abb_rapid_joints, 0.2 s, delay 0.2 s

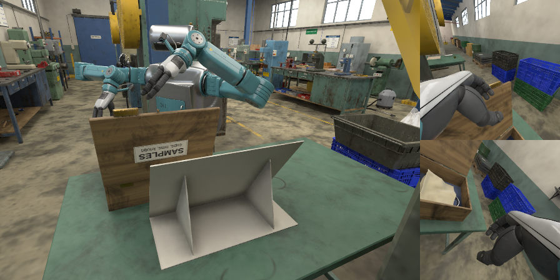R joints 106 39 -90 129 61 -84 82, 450 -96 175, 0 0 -100, 98 18 0, 41, tips 15 19 125, 21 74 125, 4 74 125. L joints 99 64 -55 115 62 -84 101, 558 286 377, 49 -49 -72, -75 -66 -5, 41, tips 16 -19 124, 21 -75 125, 4 -75 125. Torso joints 282. Base. Camera 1024 780 502, -79 -48 -38, -52 85 2
T_ROB_R: MoveAbsJ [106.1,39.2,-89.6,129.2,61.3,-83.8,81.5], vmax, fine, tool0;
T_ROB_R: g_MoveTo 40.6;
T_ROB_R: Set_thumb [15.3,18.8,124.8];
T_ROB_R: Set_index [21.4,74.5,125.1];
T_ROB_R: Set_middle [4.1,74.3,125.3];
T_ROB_L: MoveAbsJ [99.2,63.5,-55.1,115.1,62.3,-84.3,101.2], vmax, fine, tool0;
T_ROB_L: g_MoveTo 40.7;
T_ROB_L: Set_thumb [15.6,-18.9,124.1];
T_ROB_L: Set_index [21.1,-74.7,125.1];
T_ROB_L: Set_middle [4.0,-74.6,124.9];
Set_torso [282.3];
Set_base [0.0,0.0,0.0];

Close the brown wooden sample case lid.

T_ROB_R: MoveAbsJ [104.4,48.6,-89.3,131.8,61.5,-78.4,72.5], vmax, fine, tool0;
T_ROB_R: Set_thumb [15.2,18.9,124.8];
T_ROB_R: Set_middle [4.1,74.4,124.7];
T_ROB_L: MoveAbsJ [99.1,61.3,-54.7,106.7,57.6,-84.9,107.0], vmax, fine, tool0;
T_ROB_L: g_MoveTo 43.1;
T_ROB_L: Set_thumb [15.5,-17.5,124.1];
T_ROB_L: Set_index [21.1,-75.6,125.1];
T_ROB_L: Set_middle [4.0,-75.6,124.9];
